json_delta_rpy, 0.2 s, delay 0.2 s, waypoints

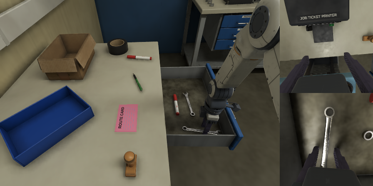R 266 -593 718, 0 0 -100, -14 -99 0, 34. L 591 -119 1162, 0 0 -100, 0 -100 0, 80. Camera 503 -180 1348, 6 -72 -70, -100 -4 -5

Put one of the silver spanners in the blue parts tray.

{"right": {"position": {"x": 0.0, "y": -0.6, "z": -3.5}}, "left": {"position": {"x": 0.0, "y": 0.2, "z": 0.1}}}
